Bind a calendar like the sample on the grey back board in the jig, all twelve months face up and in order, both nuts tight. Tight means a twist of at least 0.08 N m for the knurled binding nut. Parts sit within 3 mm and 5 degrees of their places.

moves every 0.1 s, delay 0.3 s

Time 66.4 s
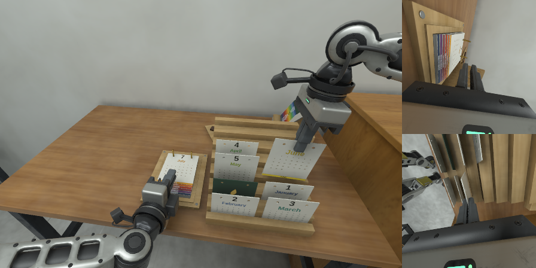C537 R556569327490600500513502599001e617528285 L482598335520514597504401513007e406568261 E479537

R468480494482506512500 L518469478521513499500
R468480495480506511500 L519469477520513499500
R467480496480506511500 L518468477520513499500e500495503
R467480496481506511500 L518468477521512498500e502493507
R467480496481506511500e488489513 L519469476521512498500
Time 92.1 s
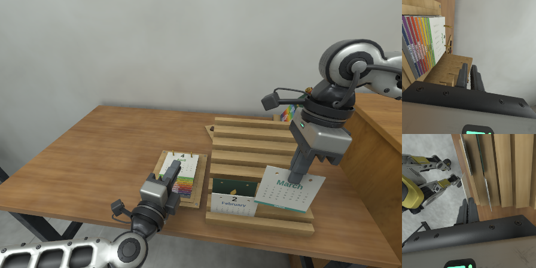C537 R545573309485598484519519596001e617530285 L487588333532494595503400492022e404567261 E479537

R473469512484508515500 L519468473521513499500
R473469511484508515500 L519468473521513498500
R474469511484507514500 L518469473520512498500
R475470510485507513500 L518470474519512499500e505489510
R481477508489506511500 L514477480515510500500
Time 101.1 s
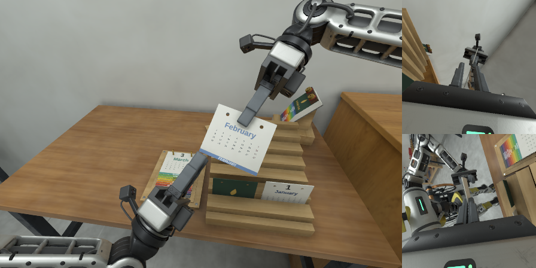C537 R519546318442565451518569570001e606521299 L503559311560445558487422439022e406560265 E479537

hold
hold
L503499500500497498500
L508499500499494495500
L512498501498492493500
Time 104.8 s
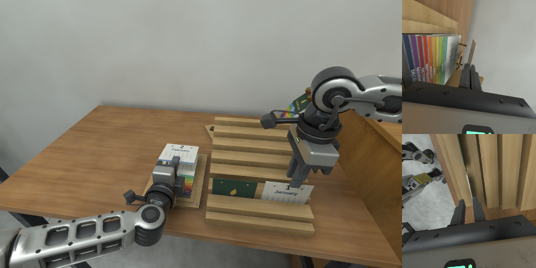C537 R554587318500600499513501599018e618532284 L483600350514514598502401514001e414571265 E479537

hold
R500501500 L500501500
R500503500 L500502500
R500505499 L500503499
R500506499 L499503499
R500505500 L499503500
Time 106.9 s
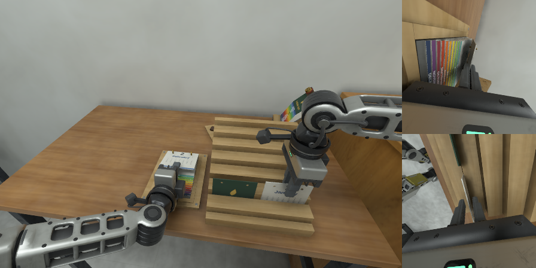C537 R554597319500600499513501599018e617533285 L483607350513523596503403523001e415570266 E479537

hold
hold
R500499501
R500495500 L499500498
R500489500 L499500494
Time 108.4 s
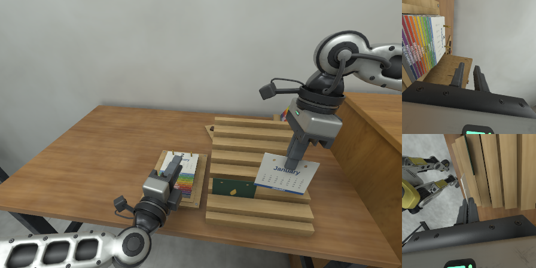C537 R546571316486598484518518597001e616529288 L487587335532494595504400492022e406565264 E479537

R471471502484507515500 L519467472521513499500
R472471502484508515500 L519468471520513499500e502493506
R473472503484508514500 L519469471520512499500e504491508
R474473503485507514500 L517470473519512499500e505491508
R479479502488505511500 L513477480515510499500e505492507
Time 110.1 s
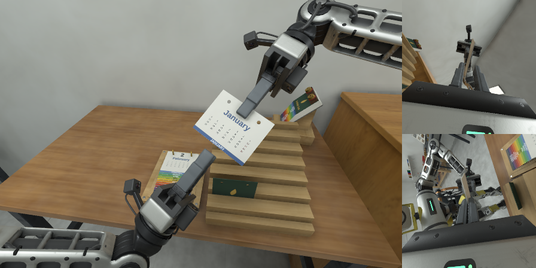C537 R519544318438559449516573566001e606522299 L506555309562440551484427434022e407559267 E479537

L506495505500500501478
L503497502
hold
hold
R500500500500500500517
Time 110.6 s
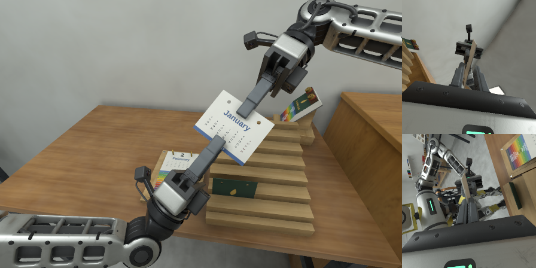C537 R519544318438559449516573566001e606522299 L511551312563441551484427434018e410558270 E479537

hold
hold
hold
L499501500
R504497503 L497504501499499500500
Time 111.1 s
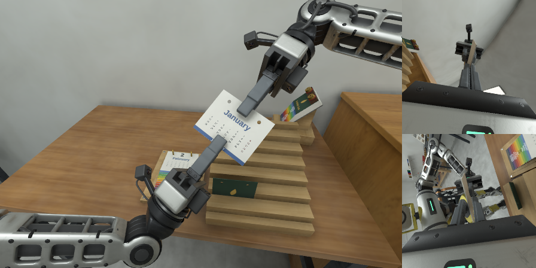C537 R519544318438559449516573566018e606522299 L511551312563441551484426434001e410558270 E479537

R508494506501500499500 L493509503497498500500
R510498508504498497500 L488519511491495500500e495505495
R510507507508496493500 L483528520486491500500e495508493
R506523502513494489500 L480534529482487500500e496512492
R501537497517493485500 L479536534479486500500e499512493
R499544496518492483500 L478537535478486500500e500510495
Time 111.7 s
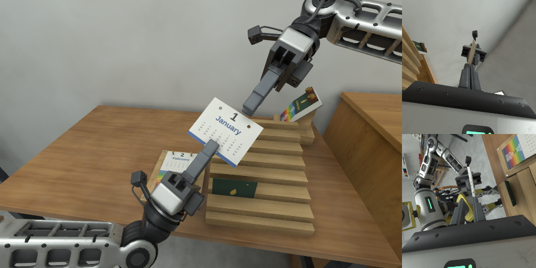C537 R522543321441564451517570569018e606521299 L507557316560447560488420441001e409559269 E479537

R498544496519491483500 L477538534478485501500e501508497
R498543496519491484500 L477538533478485501500e503506499
R498541497519492484500 L478538533479485500500e506504502
R498540497519492484500 L478538532479486500500
R499538499517492485500e480491513 L479537530479486501500
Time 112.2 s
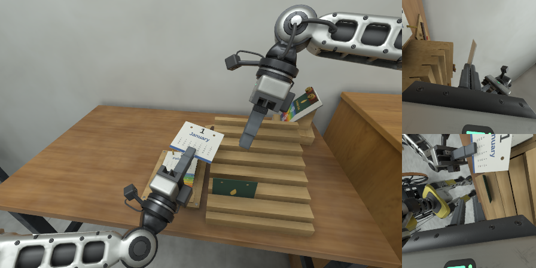C537 R522564320470590469521538590018e603519301 L495577334539477589500403475001e408565265 E479537

R500534504513494488500 L482534524483489501500
R501529509509496492500 L488528516488492500500
R501520509505498496500 L493520508493496500500
R501511508 L498511502
R501505505 L500505500
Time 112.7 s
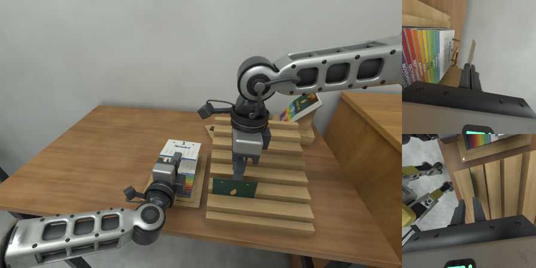C537 R522585320498600496513504599018e593515308 L484597350516511598503401510001e413566267 E479537

hold
hold
hold
R500501500 L500500500500499500500
R500503500 L500501499
R500505499 L500503499
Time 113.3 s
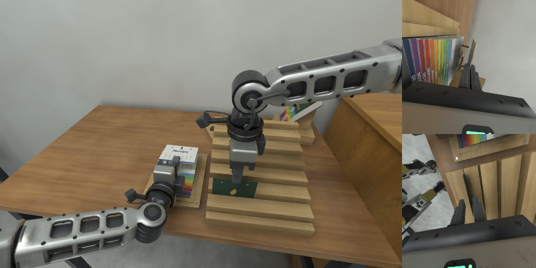C537 R522589323500600499512501599018e591517310 L483602351514515598502401515001e414568268 E479537

R500506499 L500503499
R500506500 L500503500
R500505500 L500503500
R500505500 L500503500
R500506500 L500503500
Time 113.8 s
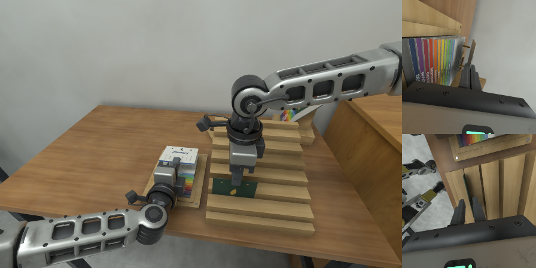C537 R522592323500600499512501599018e591518310 L483603351514515598502401515001e415568267 E479537

R500506500 L500503500
R500505500 L500503500
R500505500 L500503500499500500500
R500506500 L501503500496500500500
R500506500 L501503500494500501500
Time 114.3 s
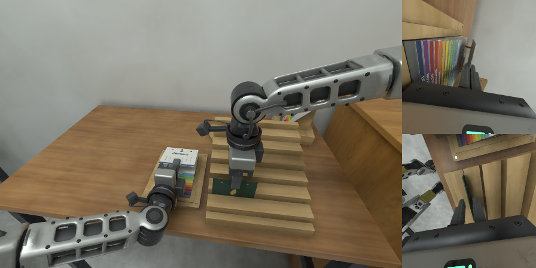C537 R522595323500600499512501599018e590519311 L483604351514515598502401515001e415569267 E479537

R500505500 L500503500494500501500
R500503500 L500503500496500500500
hold
hold
hold
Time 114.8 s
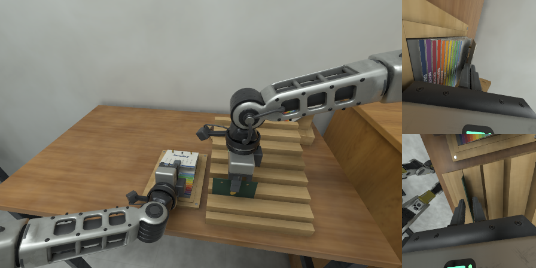C537 R522598323500600499512501599018e590520311 L483606351513523596503403522001e415568268 E479537

R500500500500500500482 L500500500500500500514
L500500500500500500508
hold
hold
R500497500 L499500499
R500493500 L499500496
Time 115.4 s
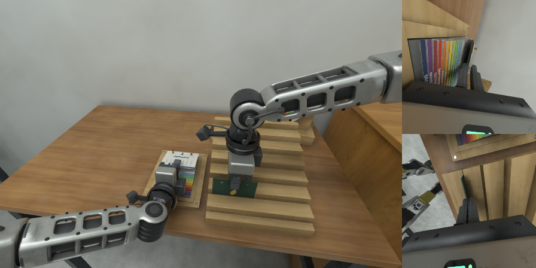C537 R522598323500600499512501599001e590520311 L483606351514523596503403523007e415568268 E479537

R500485500e502492497 L499498492
R500475500e503488495 L498494486501501500500
R499468498499501501500e506487493 L499486483505503500500
R498465493497502503500 L503472483511507500500
R498465491494503506500 L508463482516510499500
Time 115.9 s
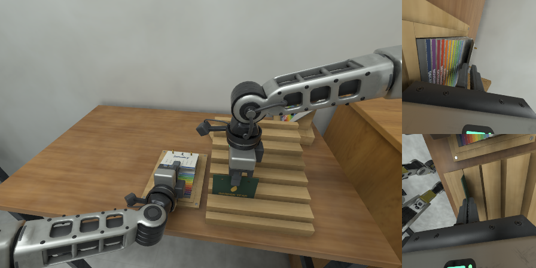C537 R522593323500600499512501599001e590519311 L483606348514523596503403523007e414568267 E479537

R498468493489505509500 L513462478519511499500
R497470496485506512500 L518464475520512499515
R496471497484507514500 L520466474520513499500
R497472498483507514500 L521466473520513499500e497498499
R497471498483507514500 L520467472521513499500e498496501
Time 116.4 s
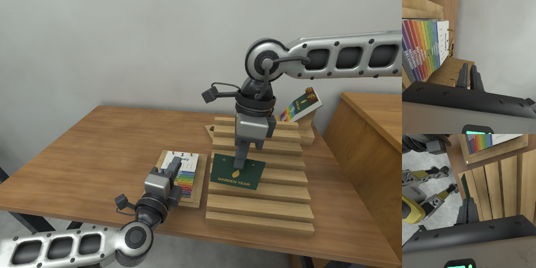C537 R521574319488598487518515597001e596515306 L487589337529497596504400496007e407566263 E479537

R497471499484508515500 L519467472521513499500e499495502
R497471499484508515500 L518467472521513499500e501495503
R496470499483507514500 L519467471520512499500e503493506
R496471499484507514500 L519469471520512499500e504491508
R497474500486506512500 L516473475518511499500e505491508
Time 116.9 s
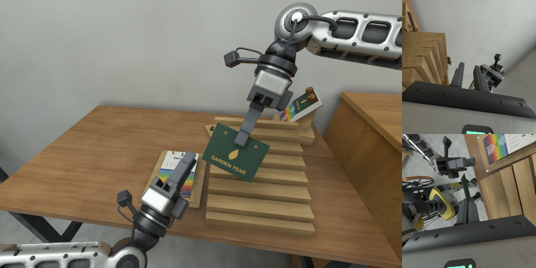C537 R520558318458583462521550584001e603519301 L498570322551463578496409458022e405565262 E479537

R499481500490504508500 L512481482512508499500
R499490500494502505500 L507489489507505499500
R499496500 L503495495
R500499500
hold
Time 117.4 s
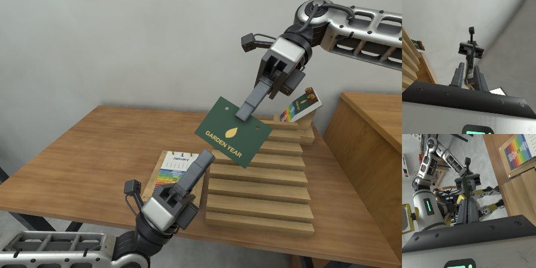C537 R518545318439560449516573567001e606522299 L506556309562442552485426435022e406561266 E479537

hold
L503498502500499499500
L507496504
L510493506499498499500
L510492507
L508493506
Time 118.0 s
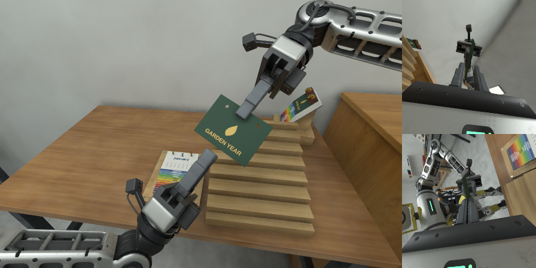C537 R518544318438559449516574566001e606522299 L507555309562440551484427434022e408561266 E479537

L505494505500500500478
hold
hold
hold
R500500500500500500517
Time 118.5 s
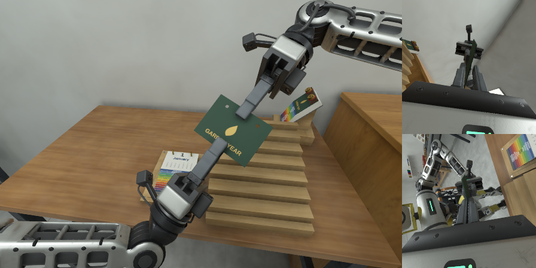C537 R518544318438559449516573566001e606522299 L511552312560440553484426434002e411562269 E479537

hold
hold
hold
hold
R503497502 L497504501499499500500
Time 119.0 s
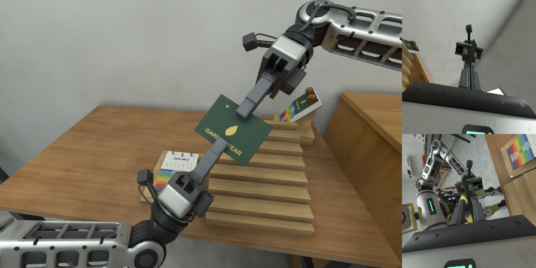C537 R518544318438559449516574566018e606522299 L512552312560440553484426434001e411562269 E479537

R507494505 L493509503497498500500e497501498
R511491507503499499500 L487518512492495500500e495505495
R515490508507498497500 L482527522486491500500e495509492
R517493504511496494500 L479534530481488500500e495511491
R516499499515494492500 L478536534479487501500e497510492
R515502496518492491500 L477538536478486501500e499509494
R514503495519492490500 L477538536478486501500e501507497
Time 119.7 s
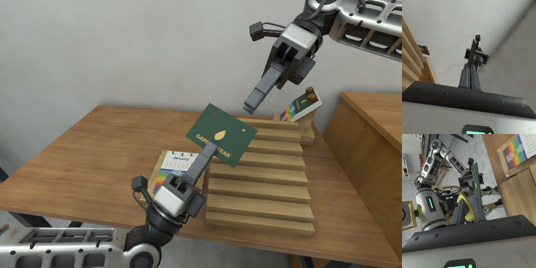C537 R523540321440563451516570570018e606521298 L506559317556447564489419443001e409564266 E479537

R514504495519492490500 L478539535478486501500e504505500
R514503496519492490500 L478538534478486501500e506502503
R514502497518492491500 L478538533478486501500e508500505
R512502497516493492500 L479537531479487500500e510499507
R508501498512495494500 L483534525483490500500
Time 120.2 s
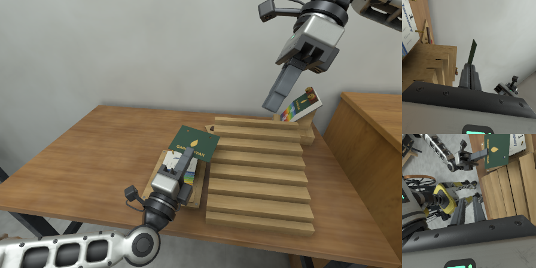C537 R531541319458585469515540591018e608519295 L494580337535481591501402479001e409568264 E479537

R505501499507497496500 L488528517488493501500
R503500499503498498500 L493519509494496501500
L498510503498498500500
R500500500500500500500 L500505500
hold
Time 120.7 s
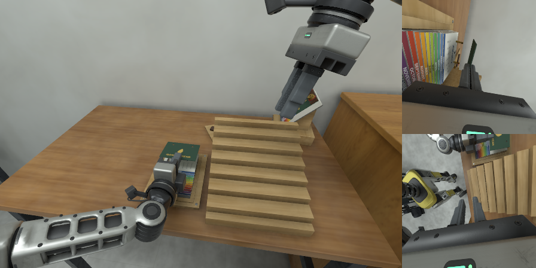C537 R537542318473596489508513599018e610518292 L484599352515513598502401513001e414568267 E479537

hold
hold
L500501500
L499503500
L500504500
L500505500
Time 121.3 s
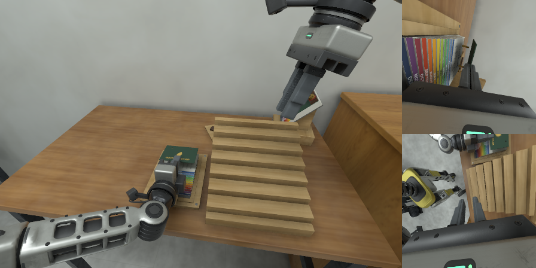C537 R537542318473596490507512599018e610518292 L483602353514515598502401515001e415570267 E479537

L500505499
L500505500
L500505500497501500500
L500505500493501501500
L500503500493500501500
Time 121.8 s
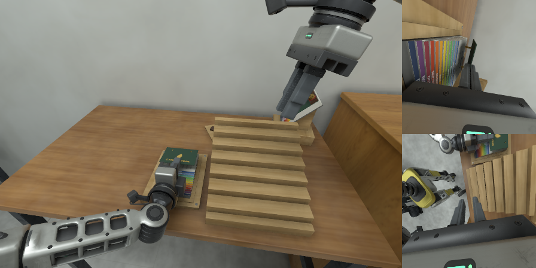C537 R537542318473596490507513599018e610518292 L483604352514515598502401515001e416571267 E479537

L500502500
hold
hold
hold
L500500500500500500514
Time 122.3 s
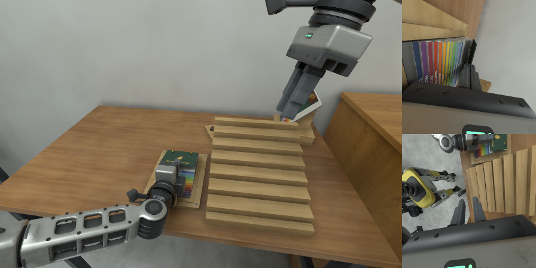C537 R537542318473596490507513599018e610518292 L483606353514523596503403523001e416569267 E479537

L500500500500500500508
hold
hold
L500500498
L499500495
L498497490e495496500
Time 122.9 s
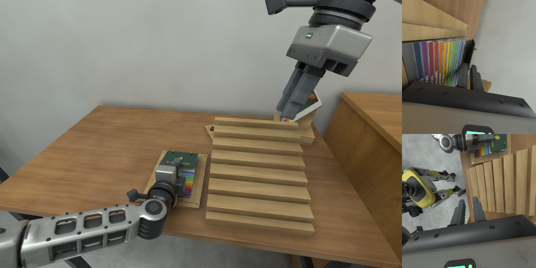C537 R537542318473596490507513599018e610518292 L483606353514523596503403522007e416569267 E479537

L497492484e491488502
L490484482500499500500e484483499
L477476484500498500500e476479494
L462474487500496500500e470470492
L449477490500494500500e465471484
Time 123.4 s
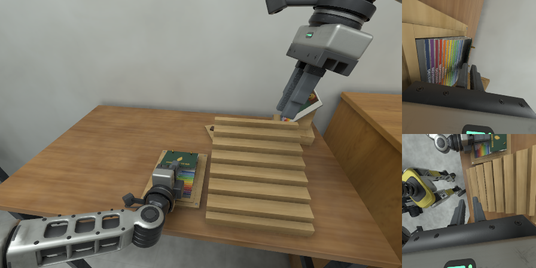C537 R537542318473596490507513599018e610518292 L482604347514523596503403523007e413566267 E479537

L441481491500493500500e462474475
L439482491500493500500e465471473
L440483491500494500529e468470470
R500500500 L440483491500494500500
L439483491500493500500
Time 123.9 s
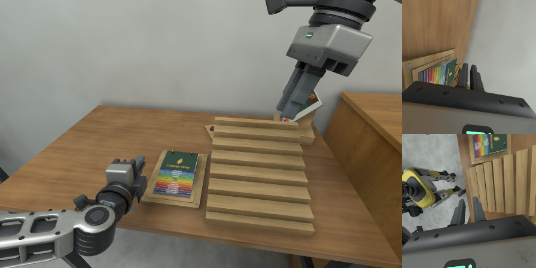C537 R537542318473596490507513599018e610518292 L457591340505523597501403523007e396552260 E479537

L439484491500493500500
L439483491500493500500
L439482490500493500500e484480459
L439482490500493501500e489475463
L440483490500493501500e493476467
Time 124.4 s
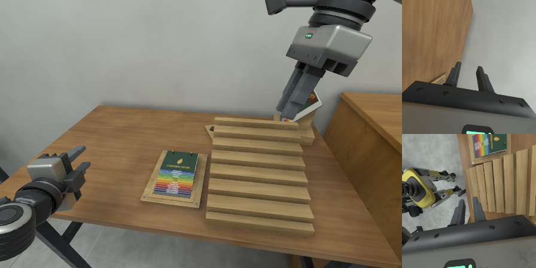C537 R537542318473596490507513599018e610518292 L423582335493523597498403523036e380540239 E479537

L449486491500494500500e496481473
L464490493500496500500e499488483
L480494496500498500500e500493491
L492497499e500497496
hold
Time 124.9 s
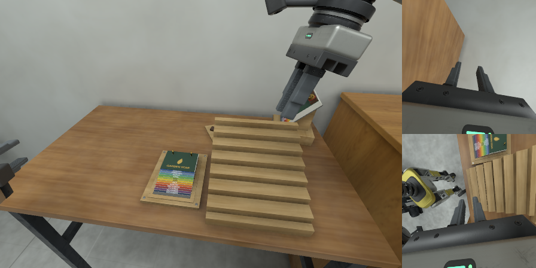C537 R537542318473596490507512599018e610518292 L392573330481523596496403522036e375529220 E479537

hold
hold
B504500501
B514500503
B529500507
B543500510
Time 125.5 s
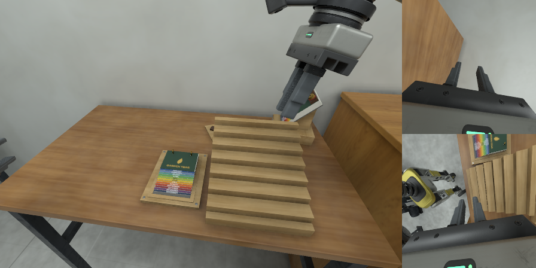C537 R537542318473596490507513599018e610518292 L389572329480523595496403522036e374527217 E479537

B553501512
B557501512
B555501512
B549500511
B539500509
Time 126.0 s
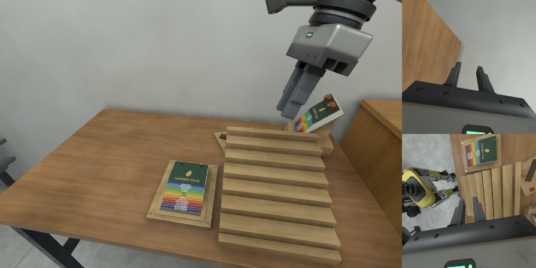C537 R537542318473596490507512599018e610518292 L389572329480523595496403522036e374527217 E479537

B526500506
B511500503
hold
hold
hold
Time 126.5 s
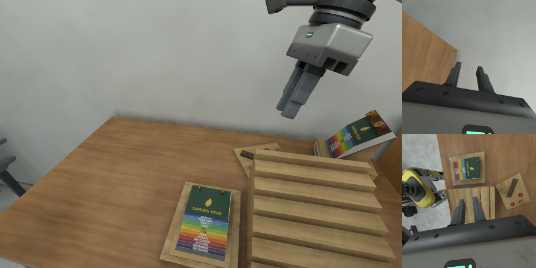C537 R537542318473596489507513599018e611518292 L389572329480523595496403523036e375526217 E479537

hold
hold
hold
E500501
E498516
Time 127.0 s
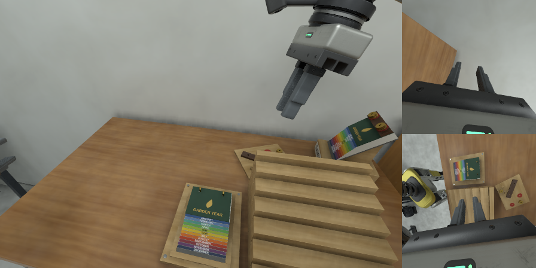C537 R537542318473596490507513599018e610518292 L389572329480523595496403522036e374527217 E479537

E495541
E492564
E491569
E494551
hold
hold
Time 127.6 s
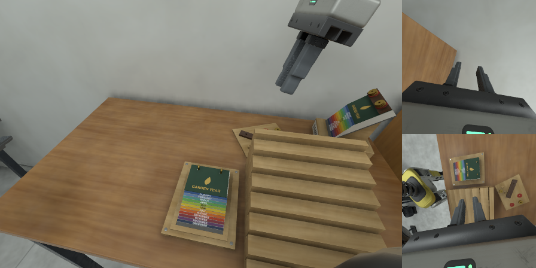C545 R535539320473596489505512599018e609515295 L387569328479523595495403522036e375523216 E478545

hold
hold
hold
hold
R502500508501502498518
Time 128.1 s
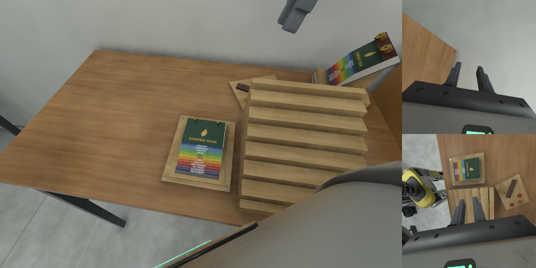C555 R534535323474596489503513599018e608511300 L385565328477523594495403522036e375520216 E477555

R504500518501505496500
R508501533502509494500
R511503546503512491500
R512510549503512490500
R511519544502511491500
R509534534502509493500e492501508
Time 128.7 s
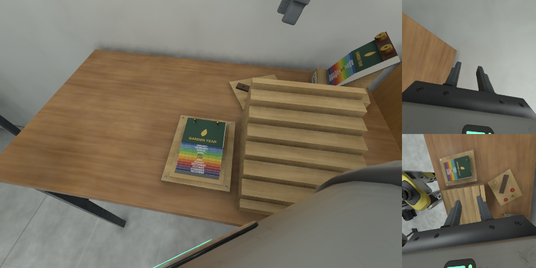C555 R536535333480598493514510599036e605510302 L385565328477523594495403522036e375520216 E477555

R507547525502507495500
R505553520501506497500
R504556518501505497500
R504557517501504497500
R504557516501504497500
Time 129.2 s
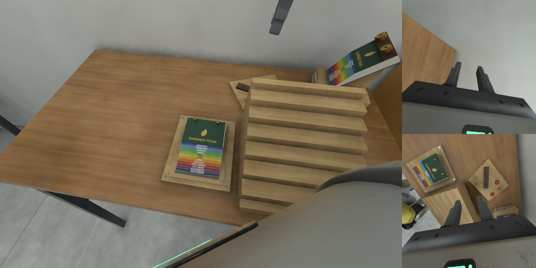C555 R541553353492600498532504595036e600509308 L385565328477523594495403522036e375520216 E477555

R504556515501505498500e492512509
R504555515501505498500e490512510
R504550517501504498500e486511512
R504545517500503498500e485514512
R503536517e486513510
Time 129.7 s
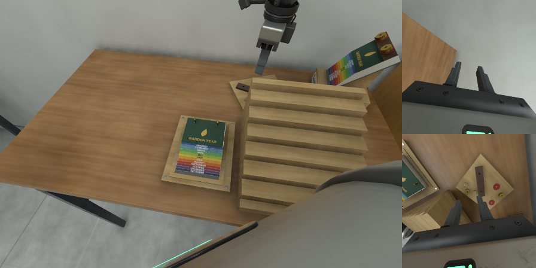C555 R543584362498600499541502591036e597517312 L385565328477523594495403522036e375520216 E477555

R503527515501501500500
R502516511
R501509507
R500504504
hold
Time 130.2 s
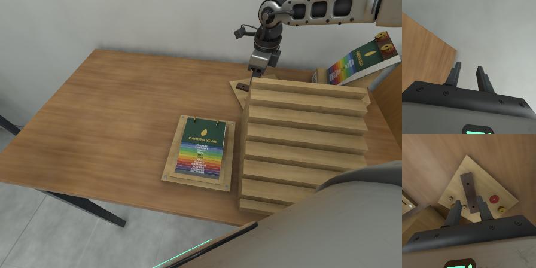C555 R545604371500600500545500590036e589524318 L385565328477523594495403522036e375520216 E477555

hold
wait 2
R500506498
R499511497
R500512498
R500510500
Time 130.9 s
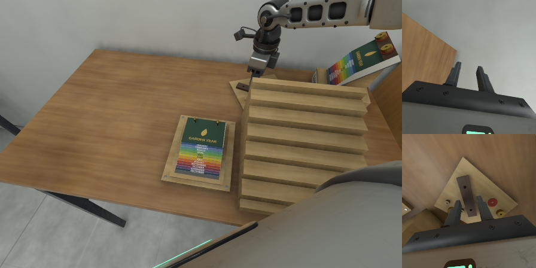C555 R546606372500600500544500590036e588525319 L385565328477523594495403522036e375520216 E477555

hold
hold
R500500500500500500464
hold
hold
